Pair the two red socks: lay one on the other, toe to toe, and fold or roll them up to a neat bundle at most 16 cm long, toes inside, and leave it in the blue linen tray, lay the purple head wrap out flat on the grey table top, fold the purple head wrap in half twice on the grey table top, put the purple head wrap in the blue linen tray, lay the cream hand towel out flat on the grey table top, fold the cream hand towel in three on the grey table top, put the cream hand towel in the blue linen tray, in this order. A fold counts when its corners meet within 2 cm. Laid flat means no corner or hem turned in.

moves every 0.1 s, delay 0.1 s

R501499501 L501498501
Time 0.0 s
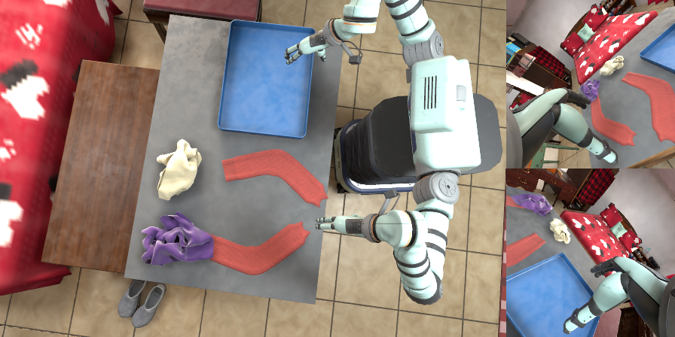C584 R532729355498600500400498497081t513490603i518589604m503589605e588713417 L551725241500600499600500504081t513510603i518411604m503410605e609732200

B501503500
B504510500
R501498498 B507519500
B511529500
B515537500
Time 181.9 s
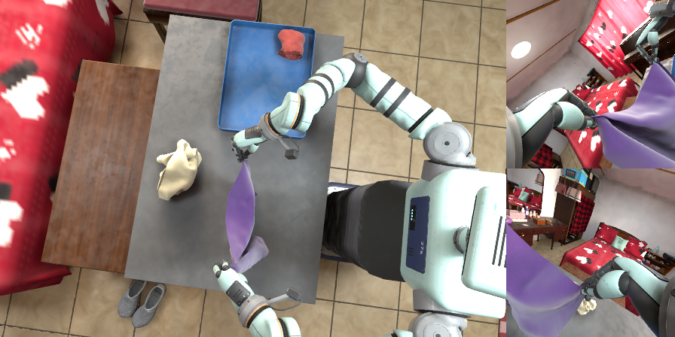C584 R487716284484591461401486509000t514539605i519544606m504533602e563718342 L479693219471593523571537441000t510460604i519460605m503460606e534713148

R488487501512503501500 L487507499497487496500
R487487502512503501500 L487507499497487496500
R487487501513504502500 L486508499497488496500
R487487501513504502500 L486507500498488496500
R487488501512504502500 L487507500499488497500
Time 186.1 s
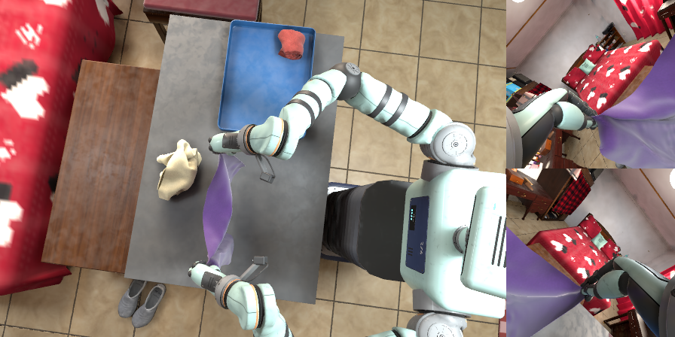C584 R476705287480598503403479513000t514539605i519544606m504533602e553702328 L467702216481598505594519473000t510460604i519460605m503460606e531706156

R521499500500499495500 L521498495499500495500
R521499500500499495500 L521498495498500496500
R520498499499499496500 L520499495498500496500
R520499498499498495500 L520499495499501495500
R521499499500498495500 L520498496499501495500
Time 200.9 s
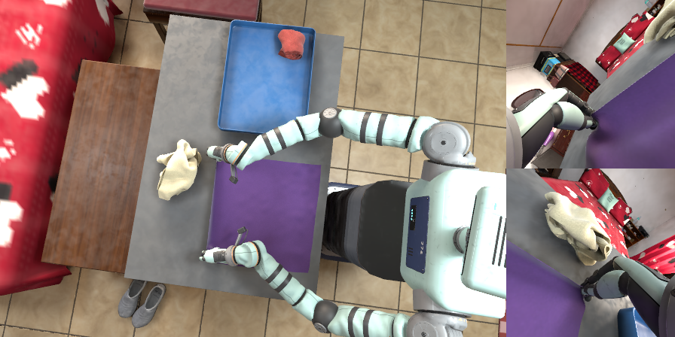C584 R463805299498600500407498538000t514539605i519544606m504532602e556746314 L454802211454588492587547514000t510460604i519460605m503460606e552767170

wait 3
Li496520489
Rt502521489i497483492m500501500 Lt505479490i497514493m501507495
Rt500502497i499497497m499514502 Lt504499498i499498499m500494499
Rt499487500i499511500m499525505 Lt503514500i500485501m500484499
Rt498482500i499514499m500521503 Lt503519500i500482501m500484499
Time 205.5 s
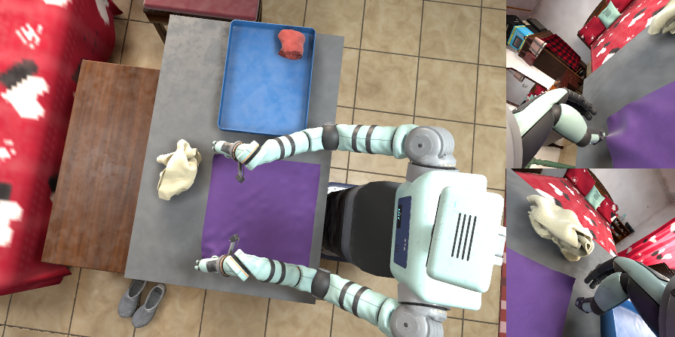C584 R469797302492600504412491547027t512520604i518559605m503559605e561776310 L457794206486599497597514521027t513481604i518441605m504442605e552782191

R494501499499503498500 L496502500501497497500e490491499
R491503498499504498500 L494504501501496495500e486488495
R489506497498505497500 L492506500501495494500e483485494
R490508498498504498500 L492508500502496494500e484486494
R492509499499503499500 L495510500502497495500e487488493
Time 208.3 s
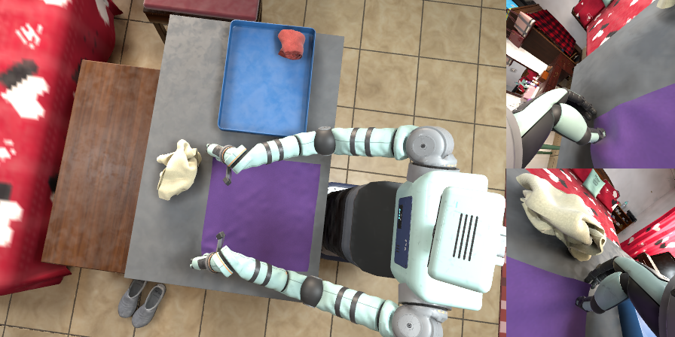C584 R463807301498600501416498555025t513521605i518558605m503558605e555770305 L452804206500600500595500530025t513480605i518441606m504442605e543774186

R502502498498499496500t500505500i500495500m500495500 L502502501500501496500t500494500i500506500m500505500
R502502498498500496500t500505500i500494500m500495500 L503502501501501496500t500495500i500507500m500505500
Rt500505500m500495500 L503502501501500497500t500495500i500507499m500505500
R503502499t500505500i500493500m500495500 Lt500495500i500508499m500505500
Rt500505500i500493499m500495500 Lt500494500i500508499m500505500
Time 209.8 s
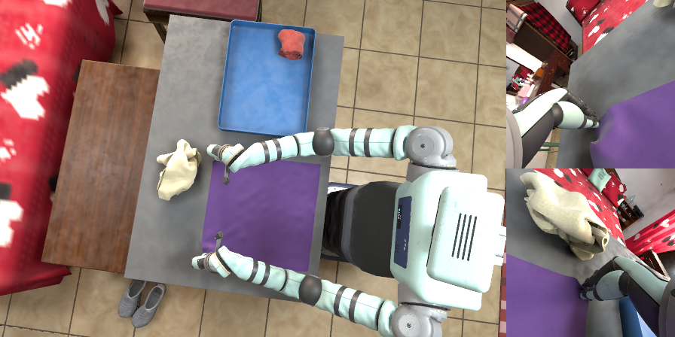C584 R464807300504600498416505554000t512533606i518543606m503542606e554769304 L453805207506600501595494530000t511462605i517458605m504461605e542773188

L502500499
R504496499500499501500 L505495499499501502500e501503495
R508489499501497503500 L508488499499502503500e503507490
R514482499503496504500 L512481499499504505500e505509487
R519478498503495505500 L518478499499506506500e508511484
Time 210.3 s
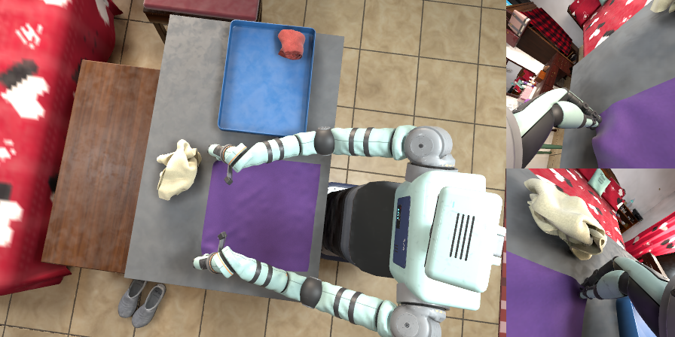C584 R465804300501600499415502552000t513533606i519542606m503543607e556771305 L455802206503600500596497528000t511461605i519460605m504461605e543775185

R522478497503493505500 L521477499499507505500e508510482
R523481497503492504500 L522480498499508505500e508510481
R523483497502491504500 L523483498499509504500t502502500i498498501m500497500
R524485497502491504500 L524484498499509504500
R525486498502491504500 L524484497500509504500
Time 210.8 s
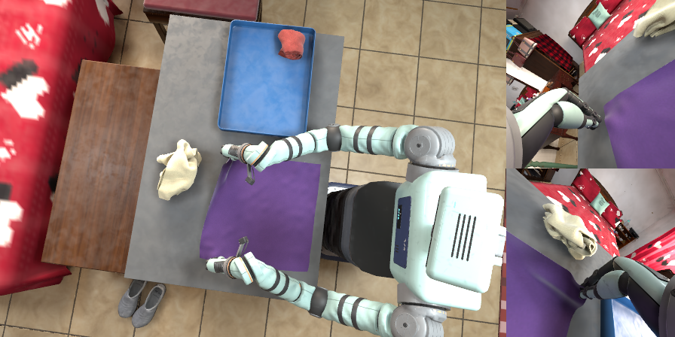C584 R477794298491600503408491539000t513533606i519542606m503543607e565780310 L466791206492600498599508513000t511462605i519459605m504460605e549782176

R526486498502491504500 L525485497500509504500t502499499i499502499m500499500e513511487
R527488497502492504500 L526487497500508505500t502496498i500504498m500501499
R527489497501492504500 L526489496500508504500t502495498i500505498
R526491498501492503500 L524490497500507503500t502493497i499505498m500502499
R524493498501494503500 L522492497500506503500t503491497i499506498
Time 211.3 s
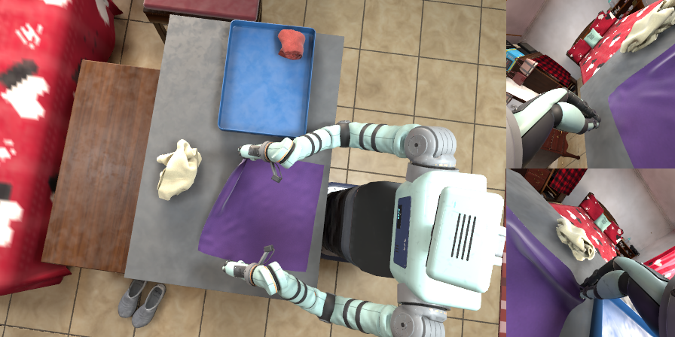C584 R490787297482598504405481523000t513533606i519542606m503543607e576787315 L479784205483599500598517497000t511462604i518459605m504460604e558789170

R518495498500495502500e512504509 L517494498500505503500
R512497499500497501500 L511496498500503502500
R506498499 L506498499t503495498i499505498
R502498499500499500500 Lt502496499i499503499m500501500
hold
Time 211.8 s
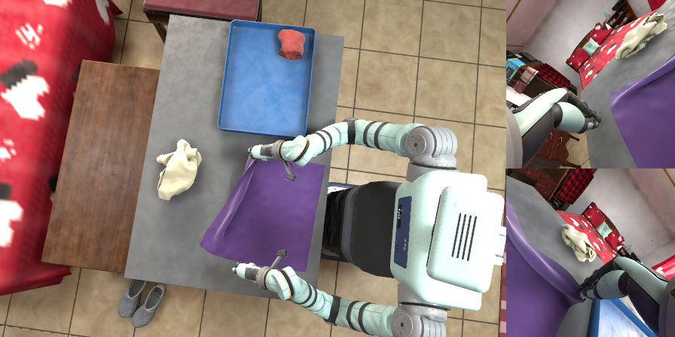C584 R497785296478598504404478517000t513533606i519542606m503543607e582790318 L486782204479598501597521491000t511461604i518459605m504460604e563792167

R501499500 Li499504499
Lt502499500i500502499m500499500
hold
Lt503497499i500503499m500500499
Lt503495498i499504498m500501499
Lt503494498i499505498
hold
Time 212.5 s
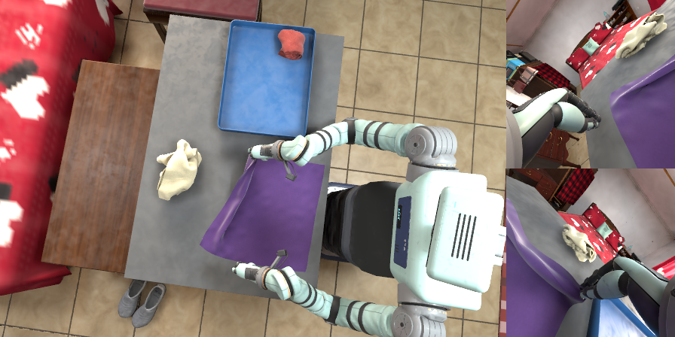C584 R497785296478598504404478517000t513533606i519542606m503543607e582790318 L486782204479598501597521491000t511461604i518459605m503459604e563792167

Lt503493498i499505498m500502500
Lt503494498
Lt503495498
Lt503497499i500504499m500501500
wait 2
Lt502500500i499502499m500499500
Lt502502501i499500500
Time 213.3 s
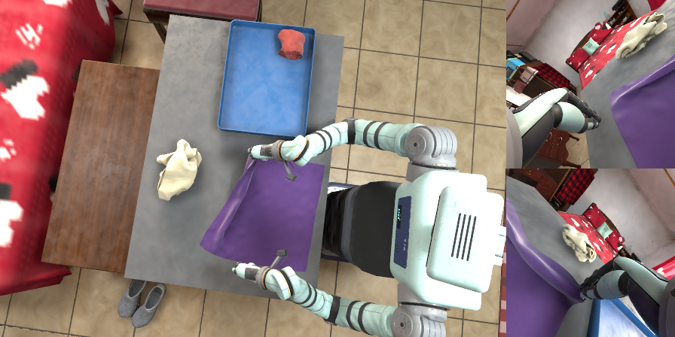C584 R497785296478598504404478517000t513533606i519542606m503543607e582790318 L486782204479598501597521491000t511461604i518459605m503460605e563792167

hold
Lt503498500i500501500
hold
Lt502497499
hold
Lt502498499
Lm501501500
Lt502498499
Lt502496499i499503499
Li499504499m500501499
hold
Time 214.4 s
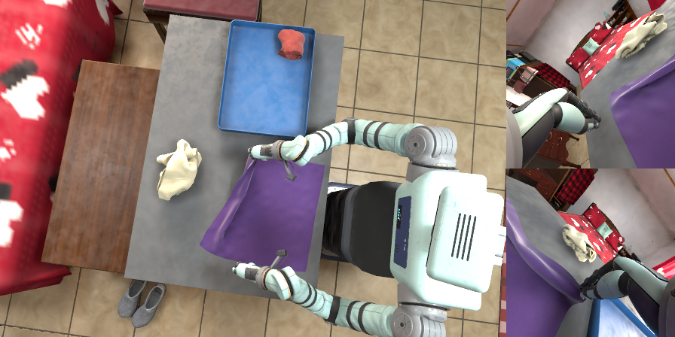C584 R497785296478598504404478517000t513533606i519542606m503543607e582790318 L486782204479598501597521491000t511462604i518458605m504459605e563792167

Lt502497499i500503499
hold
hold
Li499503499
hold
Lm500501500
Lt503496499
hold
Lt503497499
hold
Li500502499
Li500503499
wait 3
Li499502499
hold
hold
Lt503496499
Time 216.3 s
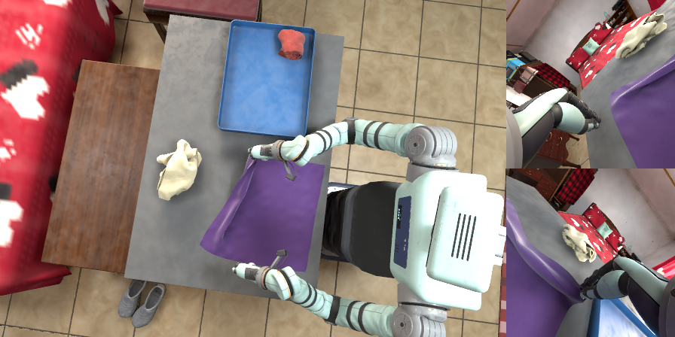C584 R497785296478598504404478517000t513533606i519542606m503543607e582790318 L486782204479598501597521491000t510463604i518460605m503459605e563792167

R501498500
hold
hold
Lt503496499
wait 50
L494499502500499499500t503497499
L486501506500497497500t503502501i500496501m500495501
L480503509500495496500t502514501i501485502m500483502
L476504511500494496500t503522501i501477501m500480501
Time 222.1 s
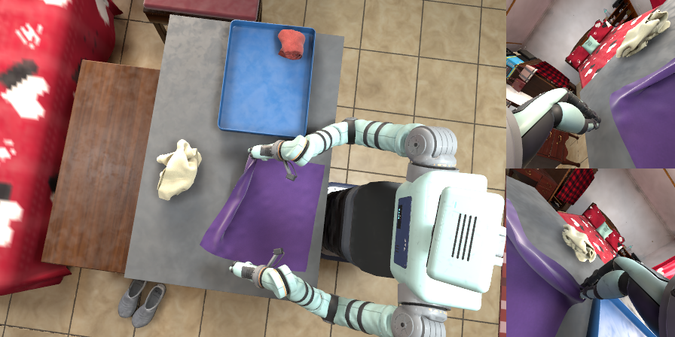C584 R497785296478598504404478517000t513533606i519542606m503543607e582790318 L482783205482598501598518493000t510463604i518459605m503459605e561791169

L474506512500493496500m500481499e478484509
L475507512500493496500t501514500i500485499m500488499e477481504
L476508511500493496500t500507499i499492498e478481505
L476508512501493497500
L476509512501492497500
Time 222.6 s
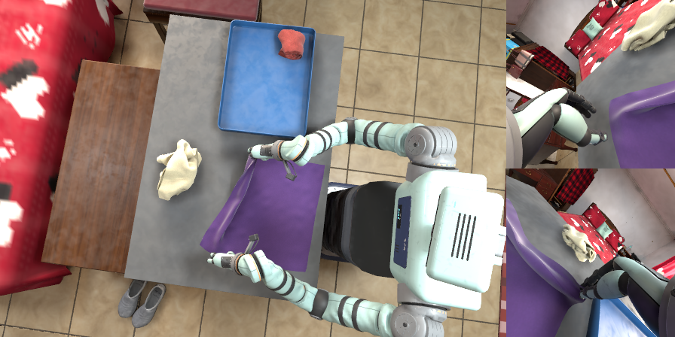C584 R497785296478598504404478517000t513533606i519542606m503543607e582790318 L468787212491600499599509506037t513485605i518436606m503435606e549782175

L477510513501492497500e481478512
L479513513500493497500e480476507
L481515511501493498500
L487518507501495498500
L493520503
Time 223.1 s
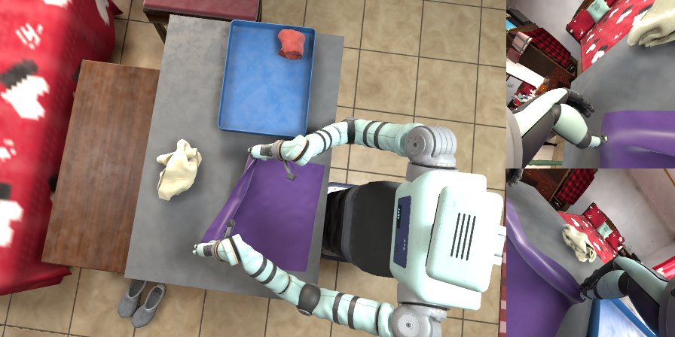C584 R497785296478598504404478517000t513533606i519542606m503543607e582790318 L456795219498600499598502520040t513487604i517434605m503434606e540771182

L498516501
L500510500
L501505499501500500500
hold
hold
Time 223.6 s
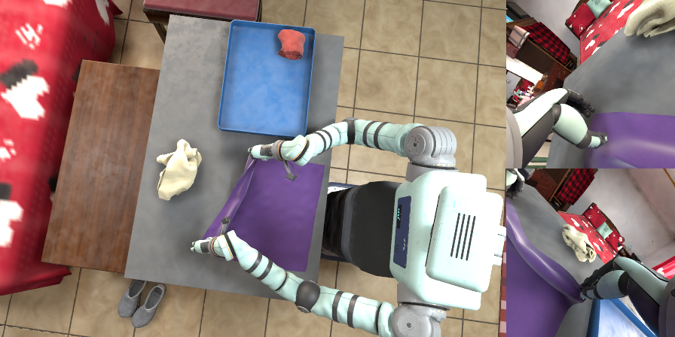C584 R497785296478598504404478517000t513533606i519542606m503543607e582790318 L453803220499600499598501521040t513487604i517434605m503434606e539770183

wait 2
L501500500
L501501500
L502501499
L502502499499500501500
L501502499
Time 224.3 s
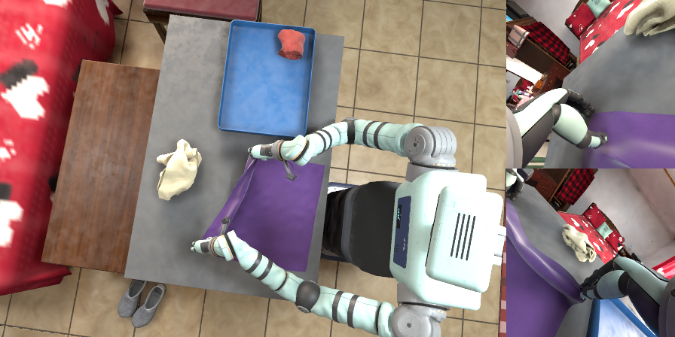C584 R497785296478598503404478517000t513533606i519542606m503543607e582790318 L453804220499600500598501521040t513487604i517434605m503434606e539771183

hold
hold
hold
hold
L501502499500500501500
hold
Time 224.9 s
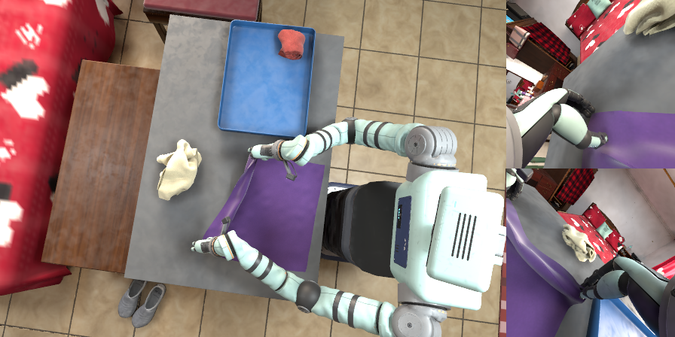C584 R497785296478598503404478517000t513533606i519542606m503543607e582790318 L453804220499600499598502521040t513487604i517434605m503434606e539770183

hold
L502502499t500495500i500505500m500506499
hold
L502502500500500500500t500495500m500505500
L502502500i500504500m500504500
L502501499t500496500i500504500m500504500
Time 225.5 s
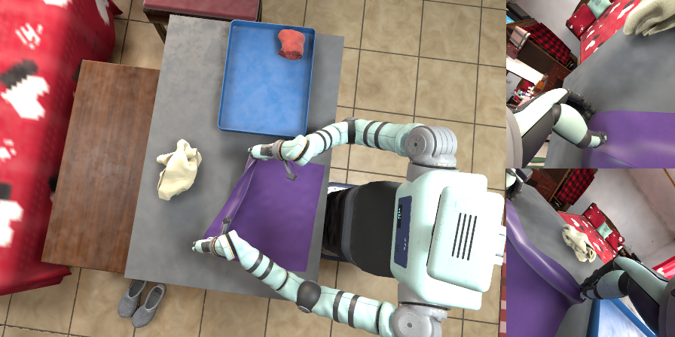C584 R497785296478598503404478517000t513533606i519542606m503543607e582790318 L454804220499600499598502521033t513485604i517439605m503440605e539771183

L502501499t500496500i500504500m500505500
L502502499500500500500t500496500i500504500m500505500
Lt500496500i500504500m500505500
L502501499t500495500i500504500m500505500
L502501499i500504500m500505500
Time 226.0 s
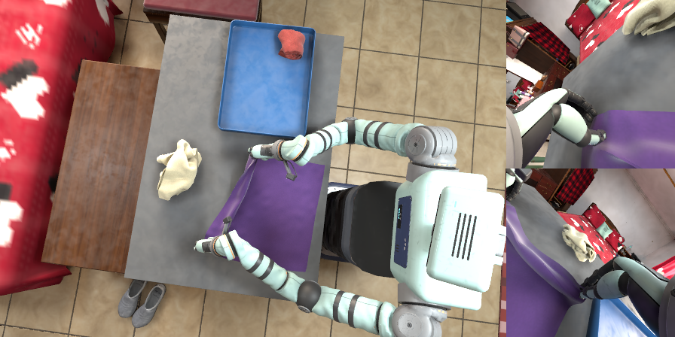C584 R497785296478598503404478517000t513533606i519542606m503543607e582790318 L454804220499600499598501521024t513482604i517444605m503446605e540771183

L502501499500500500500t500495500i500505500m500505500
L502502500t500495500i500505500m500505500
L502502500t500495500i500505500m500505500
L502501499t500494500i500505500m500505500
L502501499t500494500i500505500m500505500
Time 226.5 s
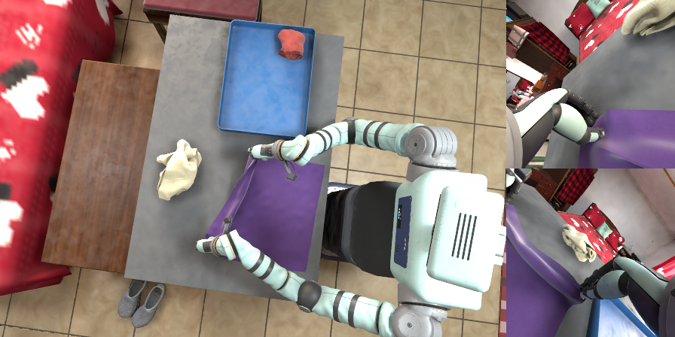C584 R497785296478598503404478517000t513533606i519542606m503543607e582790318 L455804220499600499598501521013t513478605i517451605m503453605e540772183

Lt500494500i500506500m500505500
Lt500494500i500506500m500505500
Lt500493500i500507499m500505500
Lt500493499i500506498
Lt500492499
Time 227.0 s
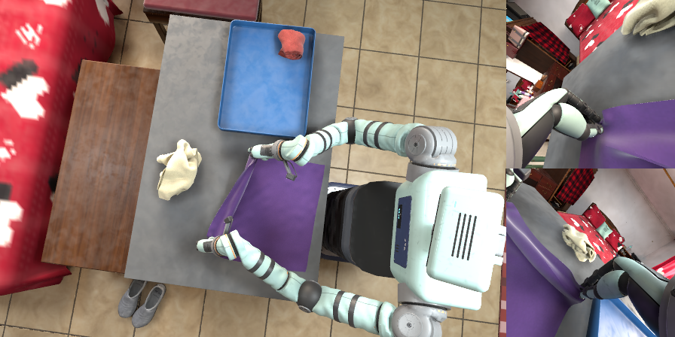C584 R497785296478598503404478517000t513533606i519542606m503543607e582790318 L456804220499600499598501521001t513472605i517458606m503460606e540772183

Lt500495499i500501500
Lt501491497i500503499m500503498
Lt501487496i499505498m501504498
Lt501486495i499506497m501504497
hold
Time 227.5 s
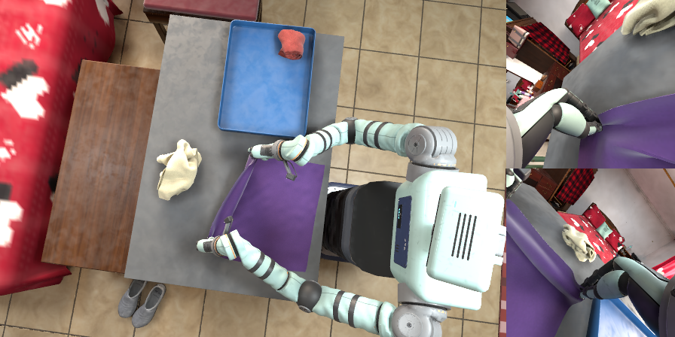C584 R497785296478598503404478517000t513533606i519542606m503543607e582790318 L455804220499600499598501521000t513469605i517463604m503462606e540772183

hold
Lt501488496
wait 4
L501498499500500499500
L502495499
L504490500500501500500
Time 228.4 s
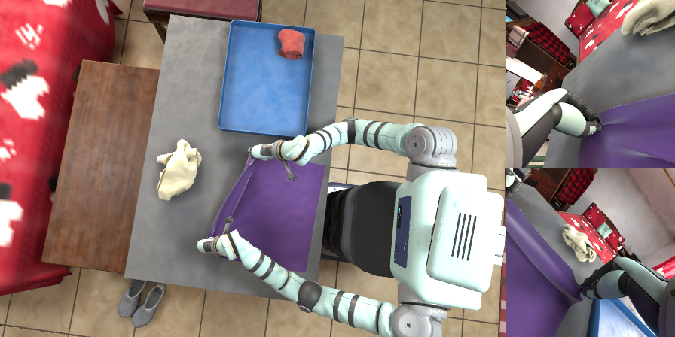C584 R497785296478598503404478517000t513533606i519542606m503543607e582790318 L456804220500600499598500521000t513468605i517463603m504460606e540772183

L507487499500502500500e499499494
L509487497500502501500
L509488495500502502500
L509490495499503502500
L508493495499503502500
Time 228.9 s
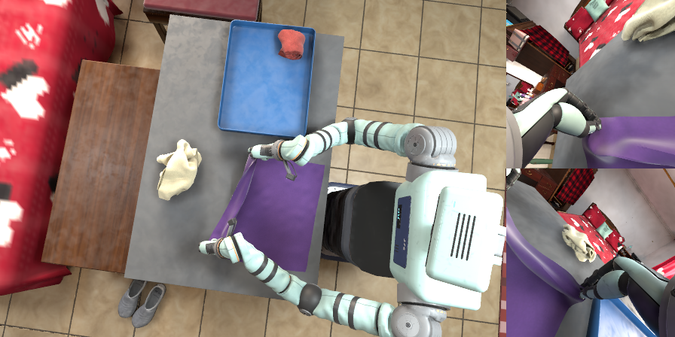C584 R497785296478598503404478517000t513533606i519542606m503543607e582790318 L459799219498600499598502518000t513467604i517463603m504460606e541774180

L506494496500501502500
L505496497500501502500
L503498498
hold
L501498499
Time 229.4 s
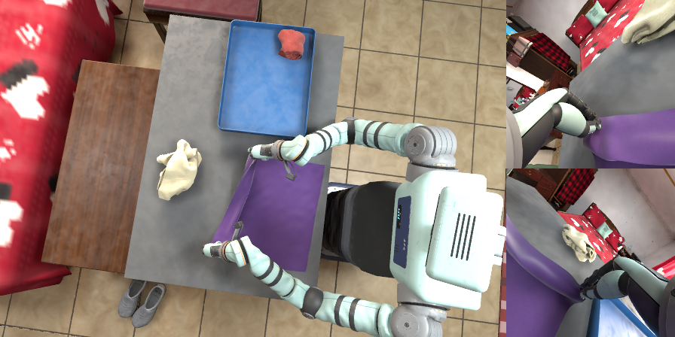C584 R497785296478598504404478517000t513533606i519542606m503543607e582790318 L461797217495600498599505515000t513467604i517463603m504460606e544777177

hold
hold
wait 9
L505495498500501501500
L509490495500503502500
L513487492500505503500
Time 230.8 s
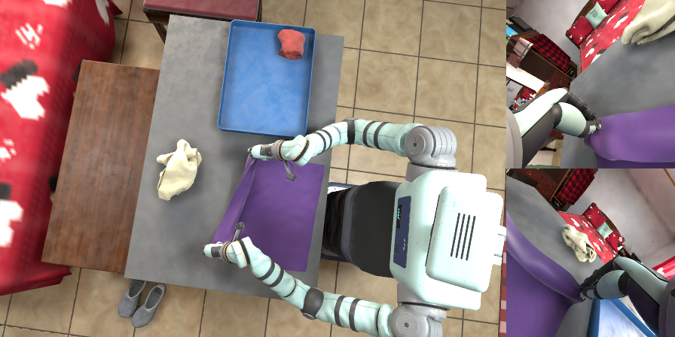C584 R497785296478598503404478517000t513533606i519542606m503543607e582790318 L462795217494600498599506514000t513467604i517463603m504460606e544777177

L516485491500506503500
L518485490499506503500
L519486491499506503500
L520487492500506503500e509507485
L521488492500506503500
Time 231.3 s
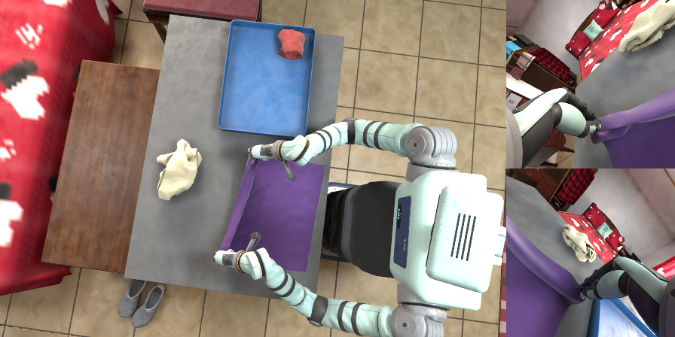C584 R497785296478598503404478517000t513533606i519542606m503543607e582790318 L471788212487599499599513502000t513467604i517463603m504460606e549782170

L522489492500505503500
L522490493500505503500
L521491494500504503500
L520493496500504502500
L515495497500503501500
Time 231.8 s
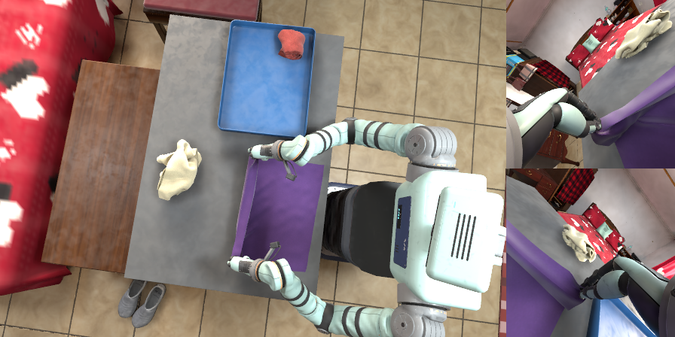C584 R497785296478598503404478517000t513533606i519542606m503543607e582790318 L482783209481598501598519493000t513467604i517463603m504460606e556787163

L510497498500502501500
L505498499
hold
L501498500
hold
hold
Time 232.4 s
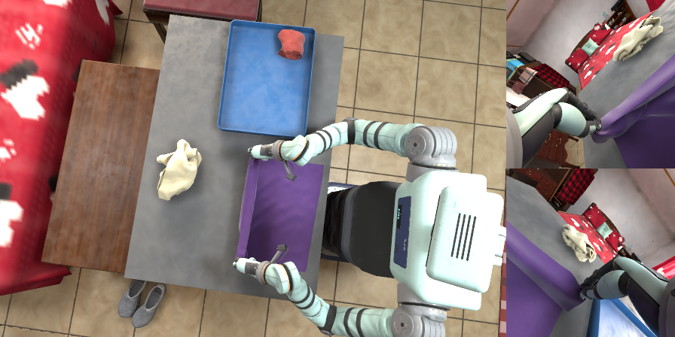C584 R497785296478598504404478517000t513533606i519542606m503543607e582790318 L486782208479598501597521490000t513467604i517463603m504460606e559788161

hold
R505496499501501503500 L505496499501499503500
R509493499501502507500 L509493498501498506500
R513490498500503510500 L512491498502497509500e509503490
R516489498500503511500 L515490498503497511500
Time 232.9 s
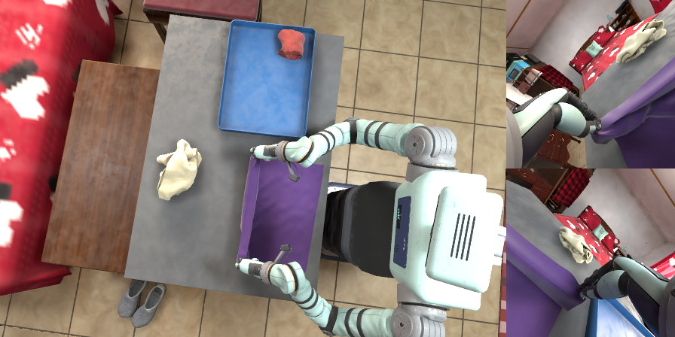C584 R499784296472596505406471519000t513533606i519542606m503543607e584791318 L488780208473596502596527493000t513467604i517463603m504460606e561789160

R517490497500504512500 L516490498503497512500
R517491497500504512500 L515492497504496512500
R517493497499504512500 L515494497504496511500
R518494497499504513500 L516495498504496511500
R519496498500504513500 L517496498504496512500
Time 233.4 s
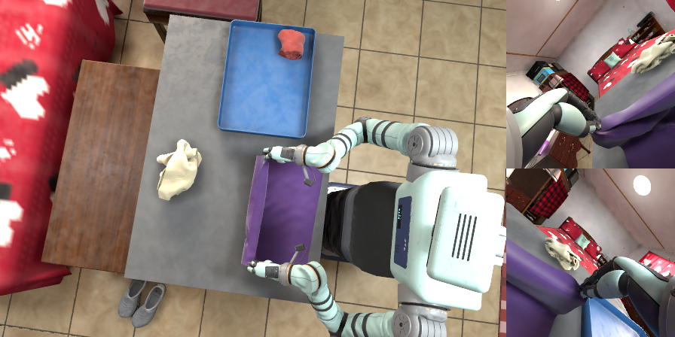C584 R507779295451587507417451526000t513535606i519542605m503543607e596795320 L496776207452588506588548502000t513467604i517463603m504460606e569793154

R519498498499504512500 L517498498504496512500
R518499497499504512500e526502506 L516500498504496511500e519503487
R517500497499504512500 L516501497504496511500
R516501498499504513500 L515502497504496512500
R516503498499503513500 L515503498505497512500
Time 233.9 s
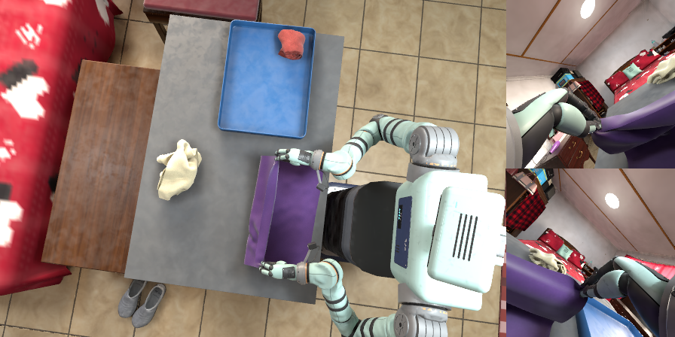C584 R516777294432573510433433533000t513535606i519542605m503543607e611797323 L505776205434574508575565513000t513467604i517463603m504460606e581795148

R517504498499502513500 L515504498505498512500
R518504498499502513500e526498505 L515504497505498512500e518499487
R518505498499502513500 L516505497504498512500
R518507498499502513500 L517506497504498513500
R521508497500502513500 L519507496504498513500
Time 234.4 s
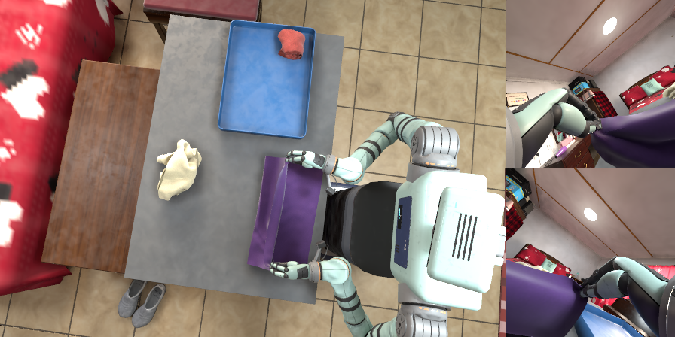C584 R525779293417554511453420537000t514535606i519542605m503543607e627797325 L513778204418556510557579522000t513467604i517463603m504460606e592796142

R524509496500502513500e526494499 L520509496504498512500
R524510496499501512500 L521510497504498511500
R524511497499501510500 L522512497504499510500e517498495
R523513497499501509500 L521514497503499509500
R522514497499501509500 L520515496503499507500
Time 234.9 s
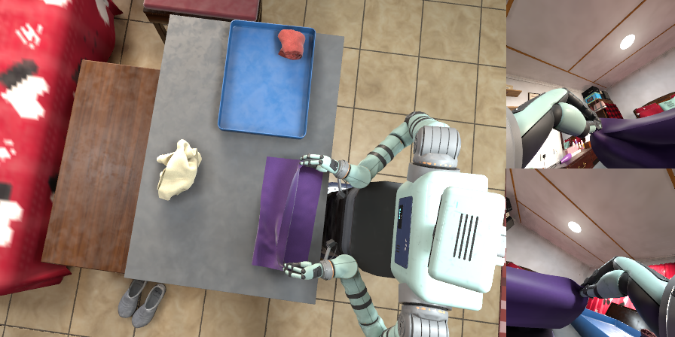C584 R538785291407535513472413540000t514535606i519541605m503543607e641794325 L524784202408537511539587530000t513467604i517463603m504460606e604795138

R521514498499501507500 L519514497503499506500
R518513498499501506500 L516512498502500506500
R514510498499500505500 L512509498502500504500
R509506498500500503500 L508506499501500502500
R505503499 L504503500
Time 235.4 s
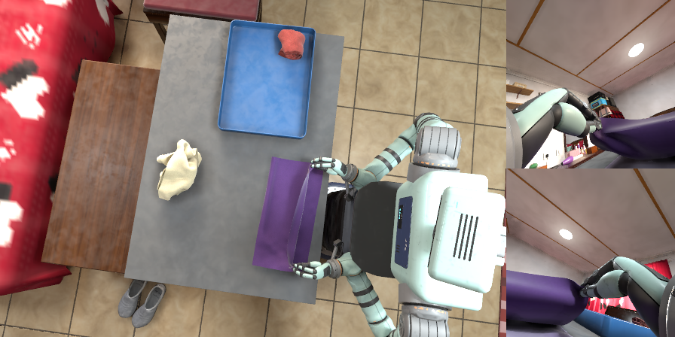C584 R547792290404524513483411541000t514535606i519541605m503543607e649791323 L533791201404527512529589534000t513467604i517463603m504460606e612794138

R502500500
L500499500500499500500
hold
hold
L501498499
hold
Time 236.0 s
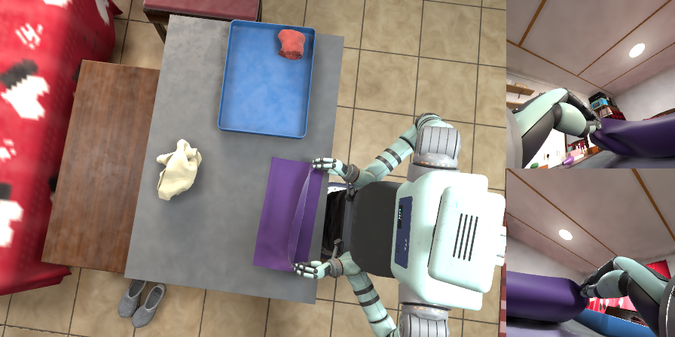C584 R548792290404524513483410541000t514535606i519541605m503543607e650791323 L533792201404526512529590534000t513467604i517463603m504460606e613794138

R500499500
R500499501
hold
hold
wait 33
R502500499 L502500500500501501500
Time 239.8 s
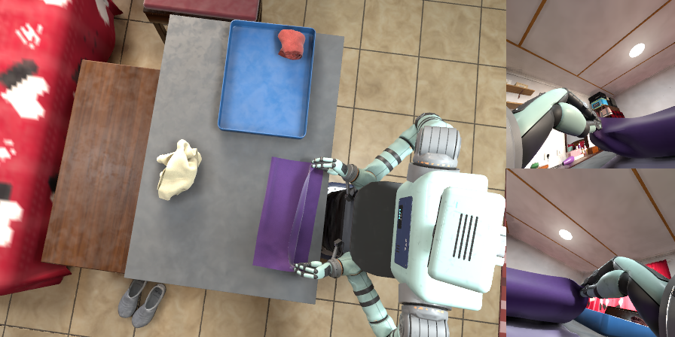C584 R548792290404524514483410541000t514535606i519541605m503543607e650791323 L534792201404526512529590534000t513467604i517463603m504460606e613794138

R505502499501500501500 L503503499499501501500
R507505499503500501500 L505505498498500501500
R508506499504499501500 L506505498497501502500
R508506500503498502500 L506505499496501502500
R508507500503499501500 L506506499497501501500
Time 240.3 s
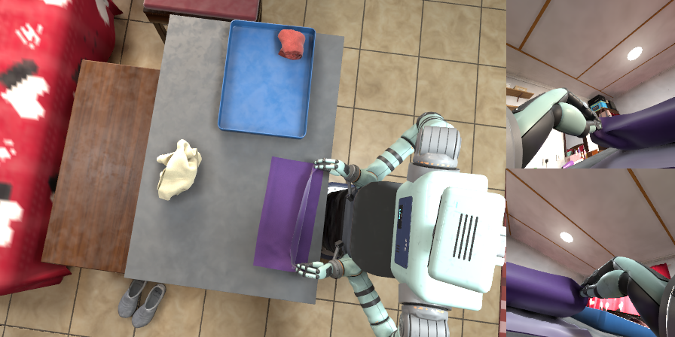C584 R551795290403522513484408537000t514535606i519541605m503542607e651790323 L536794200404524512527592530000t513467604i517463603m504460606e614793137

R508507500503499500500 L506506498497501501500
R508507500503499500500 L506505498497501500500
R507507500503499500500 L506504499497501500500
R506506500503499500500 L506504499497500501500
R505504500502500500500 L504503499
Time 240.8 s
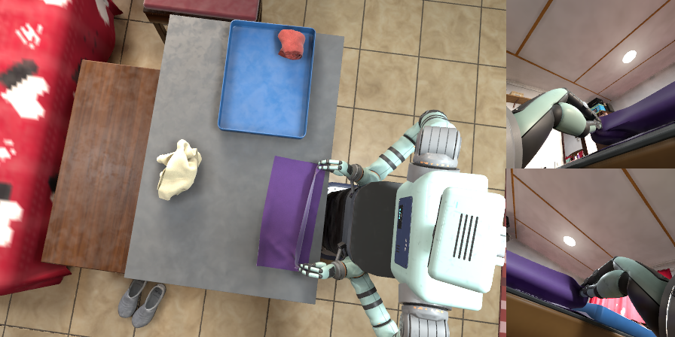C584 R555799289403521512484406531000t514535606i519541605m503542607e652789325 L539798200404524512526593524000t514467604i517463603m504460606e615792135

R503502500 L503501499499500500500
R502501500501500500500
hold
L500499500
R500498500
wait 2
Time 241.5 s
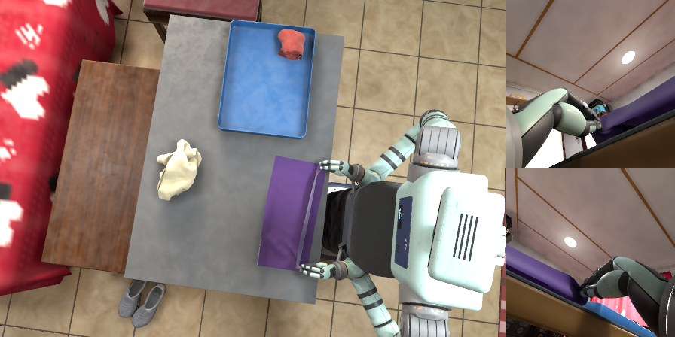C584 R556801290403520513484406530000t514535606i519541605m503542607e653789325 L540799199404524512526594523000t514467604i517463604m504460606e615792135

hold
L500499500
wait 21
Rt500514496i498494498m500495497 Lt500491497i500503499m500504498
Rt500503498i499502500m500502498 Lt499499498i501495501m499496499
Rt499491499i499513501m500510498 Lt499508500i501486502m499488500
Rt500489499i500515500m500515499 Lt499512500i501482501m500485500
Rt500485499i499515499m500514500 Lt499513501i500484501m500486500
Rt500490499i500508498m500508500 Lt499507501m500491500
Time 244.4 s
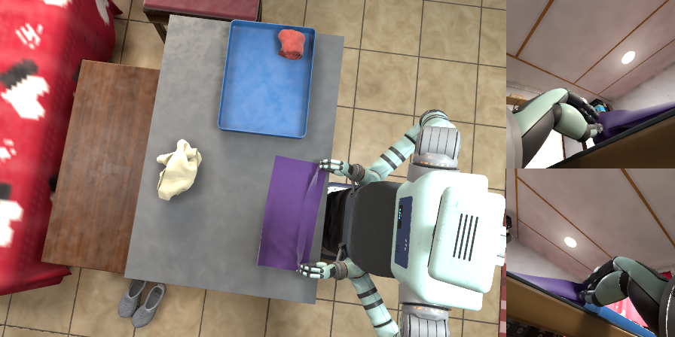C584 R556801290403520513484406530012t513528605i518553606m503553605e653789325 L539799199404524512526594523013t513474604i518449605m503449606e615792135

Ri500503499m500503500 Lt500503500
hold
hold
Ri500500501
R502497500500500499500t499498501 L501497499499501499500
R504494500502499498500 L503494498497501498500
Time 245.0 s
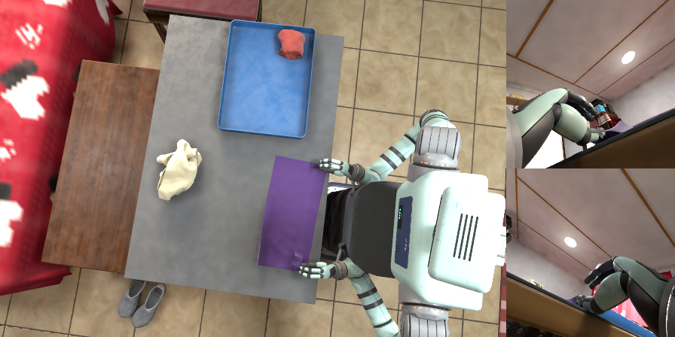C584 R556801290403520513484406530023t513522604i518558605m503558605e653789325 L539799199404524512526594523024t513479604i518442606m503442605e615792135

R508490502504499497500 L506491496496501498500e499492488
R512488506505499496500 L509489493494502498500
R514488509506498496500t500501500 L511489489493502498500
R514491512506498497500 L511491486494501499500
R513493514505499498500 L510492483495501500500
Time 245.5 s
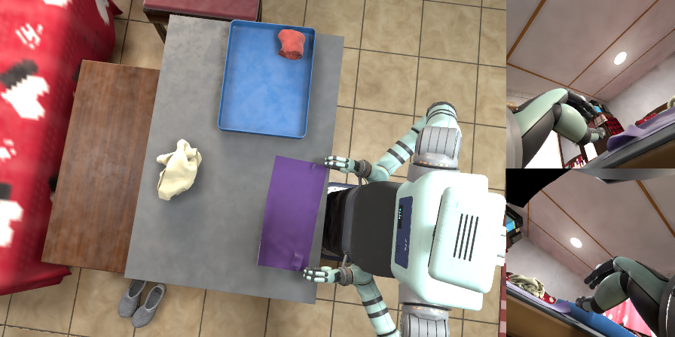C584 R561796292404526512477405522025t512520605i518558606m503558605e657782331 L543795196405529512531594513024t513479604i518442606m503442605e616786127

R511493515505499499500 L508493482495502500500
R509493516505499499500 L506494482495501500500
R506493517504499499500 L504493482495501500500
R504492518504499499500 L503493481496501500500
R504492518504499499500e499480517 L503493481496501500500
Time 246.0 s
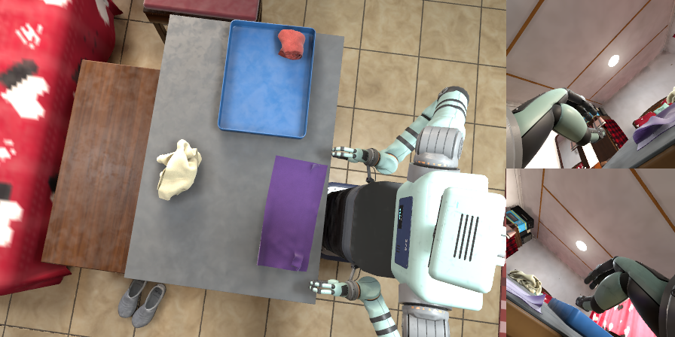C584 R566793300405528512473404512024t512521605i518558606m503558605e661771341 L547791187406532512532595503024t513479604i518442606m503442605e618776117

R504492518503499499500 L502494482496501499500
R503492517503500499500 L500494483497501499500
R502494514503500499500 L500495485498500499500e496483489
R501495510 L500496489
R501497506 L499497494499500500500
